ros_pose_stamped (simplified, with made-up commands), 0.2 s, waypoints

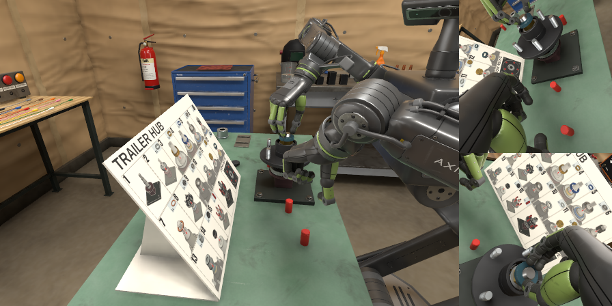R 387 83 180, -1 -1 -100, 81 59 -1, 20, tips 15 29 124, 24 64 125, 6 65 125, -10 40 66, -21 39 59. L 347 305 133, 0 -1 -100, -46 89 -1, 28, tips 16 -17 107, 16 -76 107, 6 -44 74, -10 -40 66, -22 -39 59. Base. Camera 428 748 423, 16 -89 -43, -99 -17 -2
right_pose: {position: {x: 0.3875, y: 0.0831, z: 0.1799}, orientation: {x: -0.451, y: -0.892, z: 0.005, w: 0.001}}
right_gripper: {position: 0.0202}
right_thumb: {thumb_x: 0.0153, thumb_y: 0.0294, thumb_z: 0.1238}
right_index: {index_x: 0.0236, index_y: 0.0644, index_z: 0.1253}
right_middle: {middle_x: 0.0064, middle_y: 0.0647, middle_z: 0.1250}
right_ring: {ring_x: -0.0098, ring_y: 0.0401, ring_z: 0.0657}
right_little: {little_x: -0.0214, little_y: 0.0389, little_z: 0.0593}
left_pose: {position: {x: 0.3467, y: 0.3050, z: 0.1333}, orientation: {x: 0.236, y: -0.972, z: 0.005, w: 0.001}}
left_gripper: {position: 0.0280}
left_thumb: {thumb_x: 0.0164, thumb_y: -0.0171, thumb_z: 0.1069}
left_index: {index_x: 0.0164, index_y: -0.0762, index_z: 0.1075}
left_middle: {middle_x: 0.0065, middle_y: -0.0439, middle_z: 0.0742}
left_ring: {ring_x: -0.0098, ring_y: -0.0402, ring_z: 0.0658}
left_little: {little_x: -0.0217, little_y: -0.0394, little_z: 0.0592}
base: {forward: 0.0000, left: 0.0000, turn_left: 0.000}

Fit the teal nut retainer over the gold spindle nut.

right_pose: {position: {x: 0.3863, y: 0.0828, z: 0.1686}, orientation: {x: -0.447, y: -0.894, z: 0.008, w: -0.001}}
right_gripper: {position: 0.0028}
right_thumb: {thumb_x: 0.0153, thumb_y: 0.0354, thumb_z: 0.1228}
right_index: {index_x: 0.0226, index_y: 0.0604, index_z: 0.1243}
right_middle: {middle_x: 0.0064, middle_y: 0.0617, middle_z: 0.1240}
right_ring: {ring_x: -0.0098, ring_y: 0.0401, ring_z: 0.0637}
right_little: {little_x: -0.0212, little_y: 0.0399, little_z: 0.0594}
left_pose: {position: {x: 0.3468, y: 0.3049, z: 0.1335}, orientation: {x: 0.236, y: -0.972, z: 0.005, w: 0.002}}
left_gripper: {position: 0.0286}
left_thumb: {thumb_x: 0.0157, thumb_y: -0.0173, thumb_z: 0.1070}
left_index: {index_x: 0.0158, index_y: -0.0748, index_z: 0.1074}
left_middle: {middle_x: 0.0065, middle_y: -0.0439, middle_z: 0.0743}
left_ring: {ring_x: -0.0098, ring_y: -0.0407, ring_z: 0.0658}
left_little: {little_x: -0.0215, little_y: -0.0394, little_z: 0.0592}
base: {forward: 0.0001, left: 0.0002, turn_left: 0.000}
